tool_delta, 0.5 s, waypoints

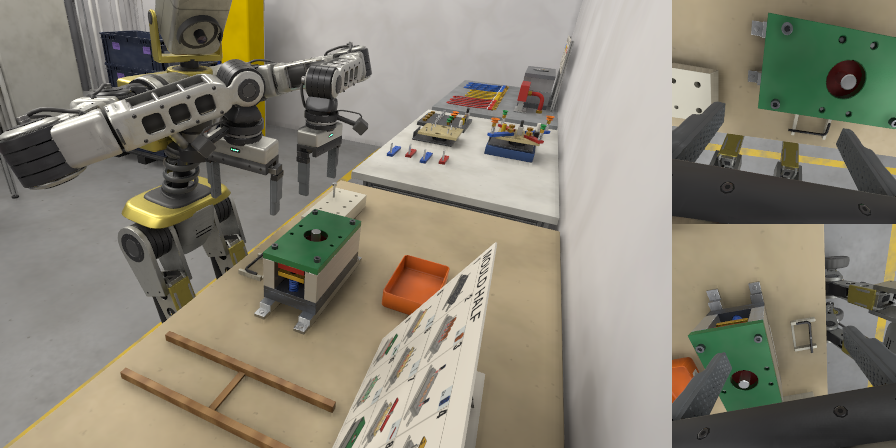R -144 341 712, -3 99 11, -94 -6 34, 110. L -15 367 878, 0 100 0, -47 0 -88, 110. Base. Camera 1436, 3 47 88, 100 -6 0

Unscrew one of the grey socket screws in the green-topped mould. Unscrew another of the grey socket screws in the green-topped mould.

R509490508508511511500 L500500500 B500500500
